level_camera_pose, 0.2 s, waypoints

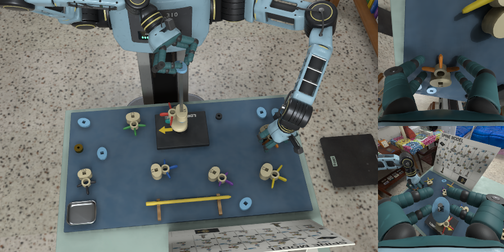R -1 875 717, 58 50 -64, -75 1 -66, 19, tips 19 -19 107, 19 16 106, -19 22 108, -19 -22 109. L 281 1188 690, -10 98 18, -89 0 -46, 57, tips 19 37 131, 19 -37 131, -19 -37 131, -19 37 131. Base. Camera 1219, 1 85 53, 100 -1 0
R500719429558550436425501434019t500500500i500500500m500500500r500500500 L570797422490598518411500454057t500500500i500500500m500500500r500500500 B500500500

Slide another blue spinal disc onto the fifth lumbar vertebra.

R499718428536550421409500458018i500499500m500493497r500507497 L570797422491598519411500455057
